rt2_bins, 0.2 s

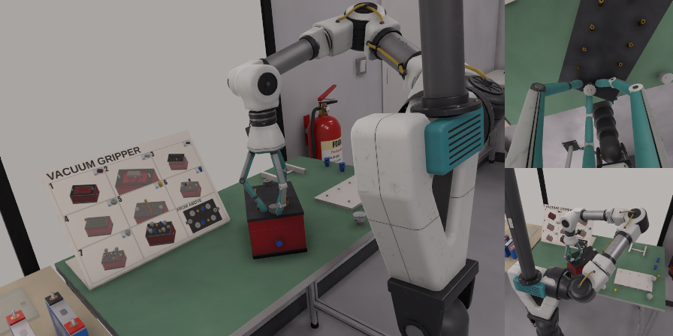R 389 -9 124, 0 0 -100, -73 -69 0, 30, tips 0 -21 199, 19 11 199, -18 11 199. Base. Camera -241 547 517, 74 -59 -33, -66 -74 -13

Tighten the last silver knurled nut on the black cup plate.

0 128 128 128 128 127 152 207 128 127 128 128 128 128 128 128 128 128 128 128
